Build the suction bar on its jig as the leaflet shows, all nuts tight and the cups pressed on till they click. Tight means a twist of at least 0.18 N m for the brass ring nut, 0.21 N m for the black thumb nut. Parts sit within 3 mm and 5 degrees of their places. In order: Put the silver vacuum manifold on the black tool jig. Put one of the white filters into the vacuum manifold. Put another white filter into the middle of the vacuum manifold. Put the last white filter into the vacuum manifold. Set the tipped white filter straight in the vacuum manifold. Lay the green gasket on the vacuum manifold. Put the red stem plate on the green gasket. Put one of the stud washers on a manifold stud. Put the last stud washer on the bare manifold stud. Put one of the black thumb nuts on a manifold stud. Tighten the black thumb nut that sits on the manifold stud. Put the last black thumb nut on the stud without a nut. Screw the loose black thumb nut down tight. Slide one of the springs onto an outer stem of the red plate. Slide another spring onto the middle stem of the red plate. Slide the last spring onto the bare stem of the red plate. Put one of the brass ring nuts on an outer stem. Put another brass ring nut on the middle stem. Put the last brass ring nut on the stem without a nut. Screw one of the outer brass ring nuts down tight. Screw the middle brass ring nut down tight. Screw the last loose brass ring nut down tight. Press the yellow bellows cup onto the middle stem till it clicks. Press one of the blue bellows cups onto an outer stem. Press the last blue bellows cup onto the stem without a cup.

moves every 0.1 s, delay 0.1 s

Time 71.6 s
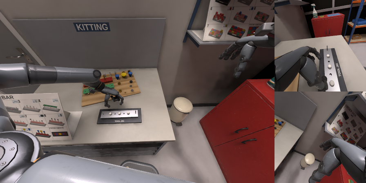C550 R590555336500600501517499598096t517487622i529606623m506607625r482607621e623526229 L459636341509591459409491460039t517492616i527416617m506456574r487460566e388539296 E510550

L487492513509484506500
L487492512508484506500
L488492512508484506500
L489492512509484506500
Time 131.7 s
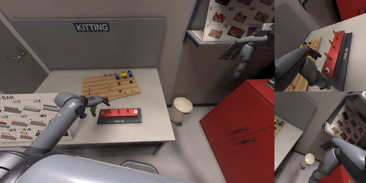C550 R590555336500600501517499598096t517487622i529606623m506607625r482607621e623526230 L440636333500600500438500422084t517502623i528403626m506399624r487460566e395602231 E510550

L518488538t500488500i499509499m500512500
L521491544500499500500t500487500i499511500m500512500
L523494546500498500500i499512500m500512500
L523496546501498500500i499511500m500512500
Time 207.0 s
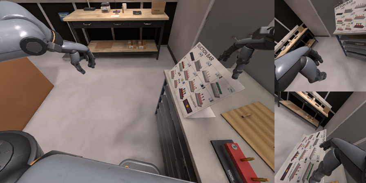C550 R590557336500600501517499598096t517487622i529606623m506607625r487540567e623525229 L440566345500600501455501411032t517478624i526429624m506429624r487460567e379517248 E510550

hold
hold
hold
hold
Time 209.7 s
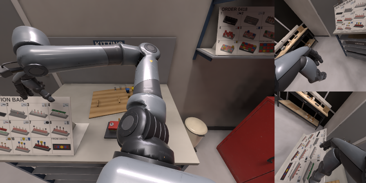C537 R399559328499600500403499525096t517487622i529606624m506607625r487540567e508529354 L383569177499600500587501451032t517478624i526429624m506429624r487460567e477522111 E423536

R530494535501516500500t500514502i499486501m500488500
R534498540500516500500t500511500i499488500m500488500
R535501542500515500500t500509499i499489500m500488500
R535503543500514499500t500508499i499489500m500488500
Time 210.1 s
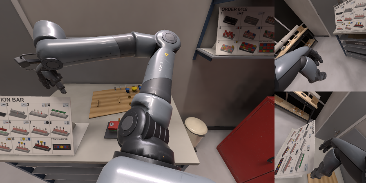C537 R411557342499600500411499547073t517502624i528590625m506593625r487540567e523517345 L383568177499600500587501451032t517478624i526429624m506429624r487460567e477522111 E423536

R534505543500514499500t500512500i499488500m500488500
R534507542500513500500t500507500i500499500m500493500e524495480
R535507542500512500500t500511499i500496499m500496499r500500499e522506489
R535508542500512500500t500499500i500497500m500498500r500501500e519509493
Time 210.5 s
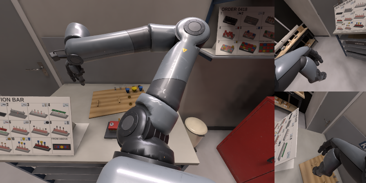C537 R426559361499600500423499564049t517513624i526578625m506579625r487540567e536511333 L383569177499600500587501451032t517478624i526429624m506429624r487460567e477522111 E423536

R535510542500512499500t500503500m500497500r500500501e516509494
R534511542501511499500t500509499i500496500m500495499r500500499e513505492
R534511541501511499500t502526495i499489498m500488497r500500497e510501491
R534512541501511500500t499500500i500499500m500500501r500500501e507499492
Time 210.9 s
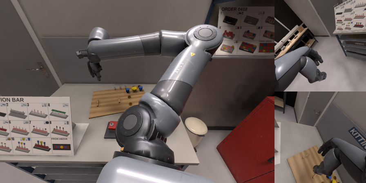C537 R441563379499600500435500576041t517518623i526575625m506575624r487540567e544514330 L383569177499600500587501451032t517478624i526429624m506429624r487460567e477522111 E423536

R534513541501511500500t499493501i500503500m500503501r500500501e506502496
R534514541500511500500r500500502e505506500
R533514541500511500500m500502500e502505502
R533516541500512499500e499502502
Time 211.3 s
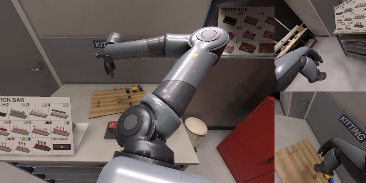C537 R456569397499600500449499586037t516520623i526574624m506574624r487540566e546516328 L383569177499600500587501451032t517478624i526429624m506429624r487460567e477522111 E423536

R533516540501511499500
R533518539501511500500
R533519539501511500500
R533521539501511499500
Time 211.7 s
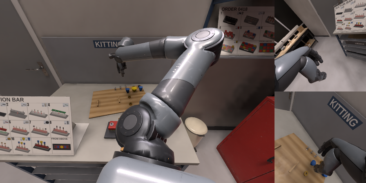C537 R470576415499600500464500593039t516519623i526575624m506575624r487540567e545516330 L383568177499600500587501451032t517478624i526429624m506429624r487460567e477522111 E423536

R532522539500512500500
R531524538500512500500
R530526537501512500500
R529528536501512500500
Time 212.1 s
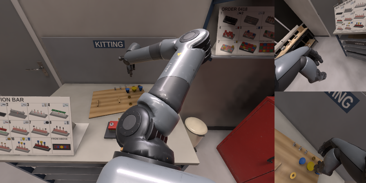C537 R485585432499600499481501598039t516519623i526575624m506575624r487540567e540517335 L383568177499600500587501451032t517478624i526429624m506429624r487460567e477522111 E423536

R528531535501512500500
R527534533501512500500
R525538530501513499500
R520541525501513499500
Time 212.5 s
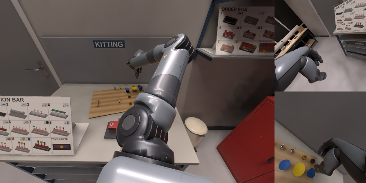C537 R497599448499600500499500600039t516519623i526575624m506575624r487540567e532522344 L383568177499600500587501451032t517478624i526429624m506429624r487460567e477522111 E423536

R516542521501512500500 L500500500
R511535514501509500500
R506526508501507500500
R502514503
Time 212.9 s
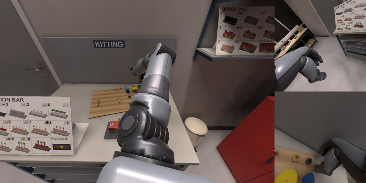C537 R505616456500600500515500599039t516519623i526575624m506575624r487540567e521530351 L383568177499600500587501451032t517478624i526429624m506429624r487460567e477522111 E423536

hold
R499500500
hold
hold
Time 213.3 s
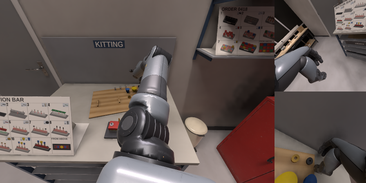C537 R505619458499600500519500598039t516519623i526575624m506575624r487540567e518532353 L383568177499600500587501451032t517478624i526429624m506429624r487460567e477522111 E423536

hold
R496507500
R492514501
R490516502
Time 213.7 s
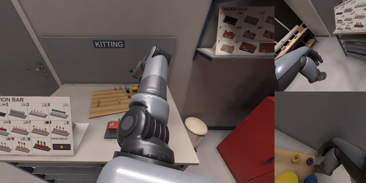C537 R505621458499600501519500598039t516519623i526575624m506575624r487540567e518533353 L383568177499600500587501451032t517478624i526429624m506429624r487460567e477522111 E423536

R491516502
R494514501
R498512500
R501511500
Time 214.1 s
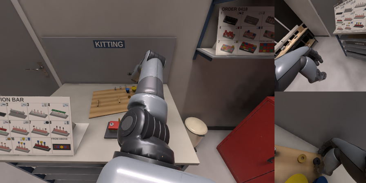C537 R501628458499600500519500598039t516519623i526575624m506575624r487540567e514537355 L383568177499600500587501451032t517478624i526429624m506429624r487460567e477522111 E423536

R501510500
R499507500
hold
hold
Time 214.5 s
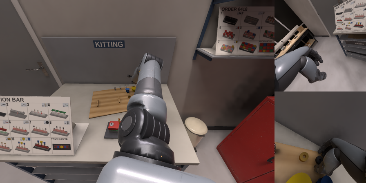C537 R501631458499600500519500598040t516519623i526575624m506575624r487540567e512540356 L383568177499600500587501451032t517478624i526429624m506429624r487460567e477522111 E423536

R500501500t501503500i500498500m500498500
Rt501508500i499493500m500492500
Rt501512500i499489500m500489500
Ri499489500m500490500
Rt501507499i500498500m500497499r500500499
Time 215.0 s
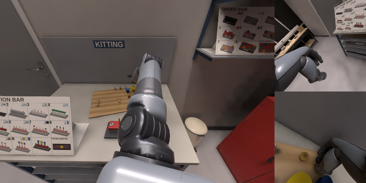C537 R501631458499600500519500598028t517524623i526569624m506568624r487540567e512540356 L383568177499600500587501451032t517478624i526429624m506429624r487460567e477522112 E423536

Rt502522493i499492497m500491496r500500497
Rt504536484i499485494m500484492
Rt504537483i499483494m500481491r500500497
Ri499482493m500479490r500500497
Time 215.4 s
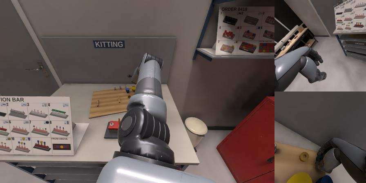C537 R501631458499600500519500598017t517531622i525564624m506566624r487540564e512540356 L383568177499600500587501451032t517478624i526429624m506429624r487460567e477522111 E423536

Rt504531486i499484494m500481491r500500497
Rt503525490i499488496m500484493r500500497
Rt502520493i499491497m500486495r500500497
Rt502519493m500487495
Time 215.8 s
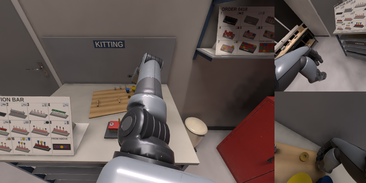C537 R501632458499600500519500598017t517531622i525564623m506566624r487540561e512540356 L383568177499600500587501451032t517478624i526429624m506429624r487460567e477522111 E423536

R500500500t502518494i499492498r500501497
R500497500m500488495
R500492500
R500487500t502519493m500487495r500501499
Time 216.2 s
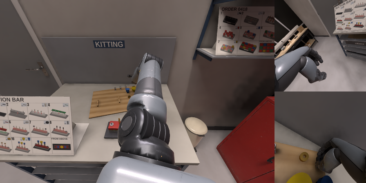C537 R501631458500600500519500598017t517530623i525564624m506565624r487541557e513538355 L383568177499600500587501451032t517478624i526429624m506429624r487460567e477522111 E423536

R499483499
R497480496500495500500
R493479490499489500500t502521493i499491497r500501500
R487478483499485500500i499490497
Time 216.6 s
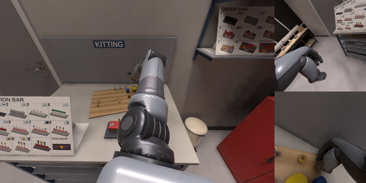C537 R500623457500600500513500599017t517530622i525564624m506565624r486542557e518533353 L383568177499600500587501451032t517478624i526429624m506429624r487460567e477522111 E423536

R482477475500483500500t502523492m500486494
R477479468500481501500t502526490i499488496m500484493
R473482463499480501500t503529488i499487495m500483492e527483482
R470486461499481500500t503530488i499486495m500482492
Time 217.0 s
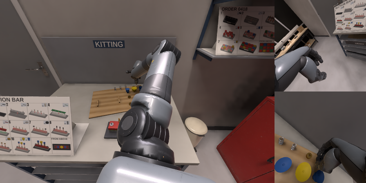C537 R493615448500600501491499600017t517531622i525564624m506565624r486543557e526526348 L383568177499600500587501451032t517478624i526429624m506429624r487460567e477522111 E423536

R469489459499481500500
R468491458499480501500
R467493456499480501500
R467495455499481500500t504528489i499488496m500483493
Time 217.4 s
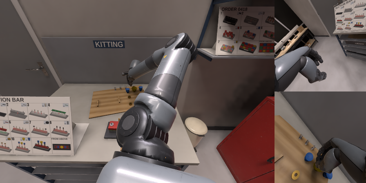C537 R480609430500600501462499593017t516531623i525563623m506565624r486543557e535520341 L383569177499600500587501451032t517478624i526429624m506429624r487460567e477522111 E423536

R467497456499481500500t503527489i499489496m500484493
R468499457499481501500t503526490
R469501458499481501500t503525490e506500496
R470503460499481500500t503525491i499489497
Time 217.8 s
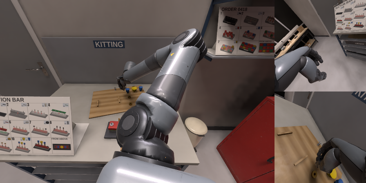C537 R466607411500600501438499578017t516530623i525563623m506565624r486543557e538517336 L383569177499600500587501451032t517478624i526429624m506429624r487460567e477522111 E423536

R472505462499480500500i499490497
R475508466499480500500t503522492i499491497m500486494
R478510471499481500500t503523492i499490497
R484512478500484500500t502521493i499491497m500487494
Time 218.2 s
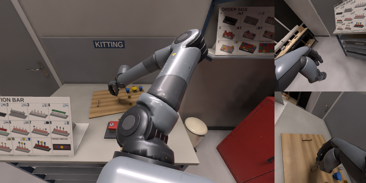C537 R453610393500600500415500553017t517530623i525563624m506565624r486543557e538518337 L383569177499600500587501451032t517478624i526429624m506429624r487460567e477522111 E423536

R489513485500487501500t501516495i500494498m500489495
R495509493499492501500m500489496
hold
Rt502518494i500493498
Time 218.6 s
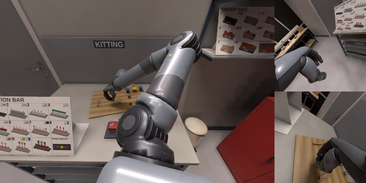C537 R449614388499600500408499539018t517530623i525563624m506565624r486543557e536519339 L383569177499600500587501451032t517478624i526429624m506429624r487460567e477522111 E423536

Rt502520494i499492498m500488495
Rm500487495
hold
hold
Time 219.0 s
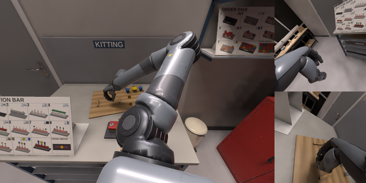C537 R449614388499600500408499539017t517530623i525563624m506565624r486543557e536519339 L383569177499600500587501451032t517478624i526429624m506429624r487460567e477522111 E423536

hold
R501499500t501519494m500488495
hold
R500500500t501518494i500493498
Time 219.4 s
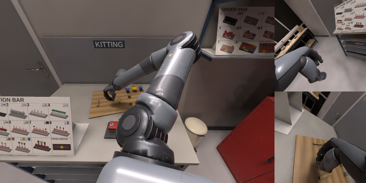C537 R449614388499600500408499539017t517530623i525563624m506565624r486543557e536519339 L383569177499600500587501451032t517478624i526429624m506429624r487460567e477522111 E423536

hold
B496500498
B484500492
B468500483
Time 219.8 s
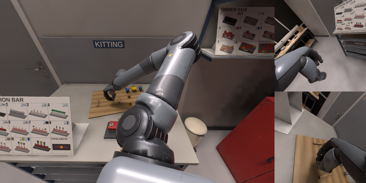C537 R449614388499600500408499539017t517530623i525563624m506565624r486543557e537519339 L383569177500600500587500451032t517478624i526429624m506429624r487460567e477522111 E423536

B456501476
R508497499 L508496499 B450501473
B451501475
B459501480
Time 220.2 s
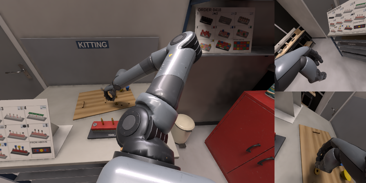C537 R449614388499600500408499539017t517530623i525563624m506565624r486543557e532519340 L382568177499600500587501451032t517478624i526429624m506429624r487460567e474522111 E423536

R494501500 B473501487
B489500496
hold
hold
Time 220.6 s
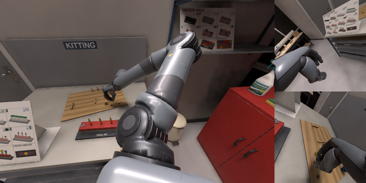C537 R448614388498600500408499539017t517530623i525563624m506565624r486543557e536519339 L383568177499600500587501451032t517478624i526429624m506429624r487460567e476522112 E423536

R499500500500500499500
L503499499
hold
hold
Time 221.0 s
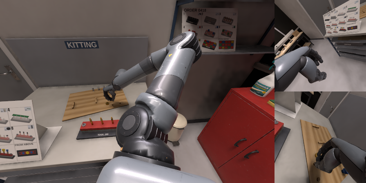C537 R448614388499600500408499539017t517530623i525563624m506565624r486543557e536519339 L383569177499600500587501451032t517478624i526429624m506429624r487460567e476522111 E423536

hold
hold
hold
R496499491500494500500
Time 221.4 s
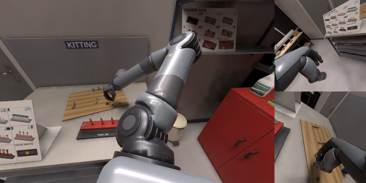C537 R449614388500600500408500539017t517530623i525563624m506565624r486543557e537519339 L383569177499600500587501451032t517478624i526429624m506429624r487460567e477522111 E423536

R490498483500488501500
R485498478500484500500
R484499476500482500500
R485499476500481500500
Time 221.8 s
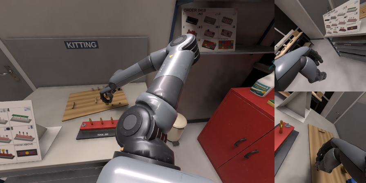C537 R444613381499600500402499521017t517530623i525563624m506565624r486543557e537521340 L383569177499600500587501451032t517478624i526429624m506429624r487460567e477522111 E423536

R486498476500481500500t502517495i500494498
R486498477500481500500t502520493i499492497m500487494
R486499478500481500500t502518494i500493498m500488495
R486499479500481500500
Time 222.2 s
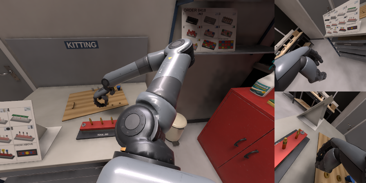C537 R438613371499600501400499493017t517530623i525563624m506565624r486543557e535524343 L383569177499600500587501451032t517478624i526429624m506429624r487460567e477522111 E423536

R486499479500482500500
R487499479499482500500t501519494
R487499479499481500500
R486499478500481500500
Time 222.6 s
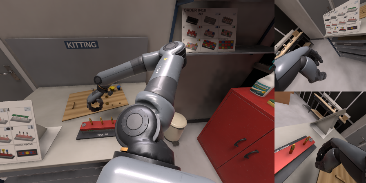C537 R432612361499600500406499465017t517530623i525563624m506565624r486543557e531527346 L383569177499600500587501451032t517478624i526429624m506429624r487460567e477522111 E423536

R486499478500481500500
R486499478500481500500
R486499477500481500500
R485499476500481500500
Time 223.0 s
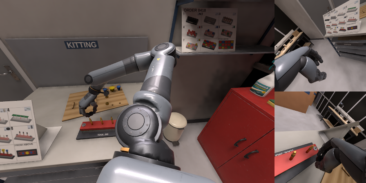C537 R425612350499600501423500437017t517530623i525563624m506565624r486543557e521529351 L383569177499600500587501451032t517478624i526429624m506429624r487460567e477522111 E423536

R485499476500482500500
R486499478499484500500
R488499481499487500500
R493500488500492500500
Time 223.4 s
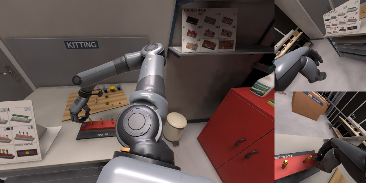C537 R419612341499600500439499421017t517530623i525563624m506565624r486543557e514530353 L383569177499600500587501451032t517478624i526429624m506429624r487460567e477522111 E423536

hold
hold
hold
hold
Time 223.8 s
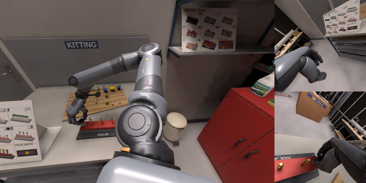C537 R418612339499600500442500418017t517530623i525563624m506565624r486543557e511530354 L383569177499600500587501451032t517478624i526429624m506429624r487460567e477522111 E423536

hold
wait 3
R499500500
hold
hold
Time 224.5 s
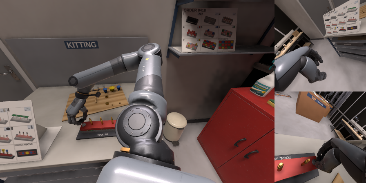C537 R418612339499600500442500418017t517530623i525563624m506565624r486543557e511530354 L383569177499600500587501451032t517478624i526429624m506429624r487460567e477522111 E423536

hold
R501505499
R501510499500500499500
R501509500
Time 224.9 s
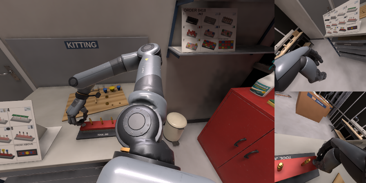C537 R418614339499600500442500418017t517530623i525563624m506565624r486543557e510530354 L383569177499600500587501451032t517478624i526429624m506429624r487460567e477522111 E423536

R501506501
R500503501
R499501500
R499500499
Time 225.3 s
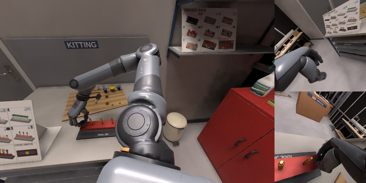C537 R418616339500600500442500418017t517530623i525563624m506565624r486543557e509530354 L383569177499600500587501451032t517478624i526429624m506429624r487460567e477522111 E423536

R499501499
R500501499
R501501499
R501502500t501518494
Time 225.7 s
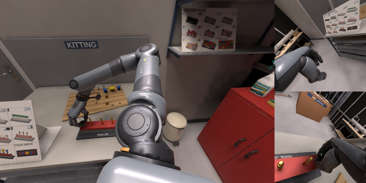C537 R418616339500600500442500418017t517530623i525563624m506565624r486543557e509530354 L383569177499600500587501451032t517478624i526429624m506429624r487460567e477522111 E423536

R500502500
hold
R500501500
hold
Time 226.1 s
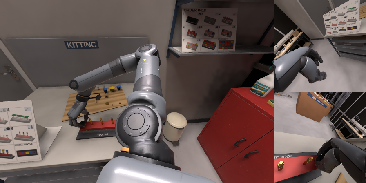C537 R418617339500600500442500418017t517530623i525563624m506565624r486543557e509531354 L383569177499600500587501451032t517478624i526429624m506429624r487460567e477522111 E423536

R500500500
R500500500
R500503500
R500505500500503501500
R500504500500517500500
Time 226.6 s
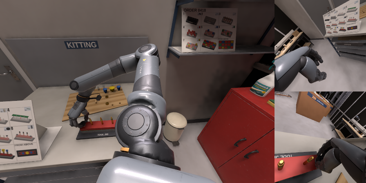C537 R418618339500600500442500419018t517529623i525563624m506565624r486543557e508531354 L383569177499600500587501451032t517478624i526429624m506429624r487460567e477522111 E423536

R500502500500531500500t501521493m500488495
R499501500500533500500t501515496i500495499m500491497
R498499500t500503499i500499499m500498499
R498499500500499500500t501499500i500501500m500501500
